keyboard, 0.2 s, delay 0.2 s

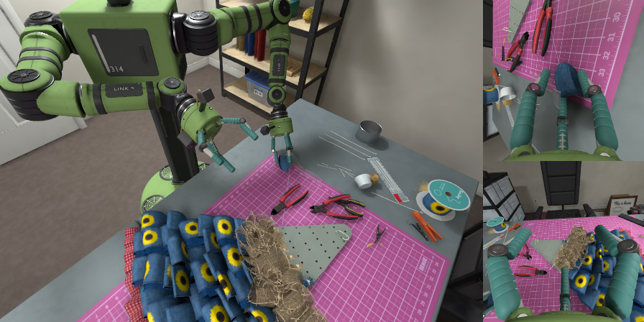R -5 370 336, 69 24 -68, -52 -49 -70, 102. L 165 628 567, 17 68 -71, -94 33 10, 51. Camera 661, 1 75 66, 100 -1 0

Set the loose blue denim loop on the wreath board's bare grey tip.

L> a4 r5 w2 i4 j7 x1
